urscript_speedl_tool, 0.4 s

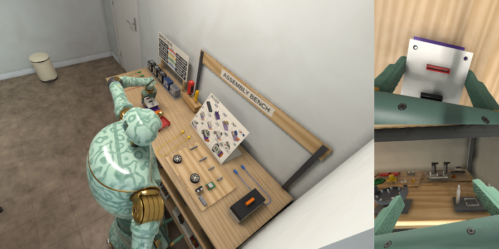R 56 1299 351, 82 7 56, 56 -19 -80, 110. L -214 1106 1258, -13 97 21, 83 -1 55, 89. Base. Camera 2033, 7 74 67, 100 -9 0

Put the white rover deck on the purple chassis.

speedl(in_tool([0.000, 0.000, 0.000, 0.00, 0.00, 0.00]), a=5) # right
rq_move(0) # right
speedl(in_tool([-0.007, -0.001, 0.021, 0.01, 0.01, -0.01]), a=5) # left
rq_move(73) # left
set_base([0.000, 0.000, 0.000])
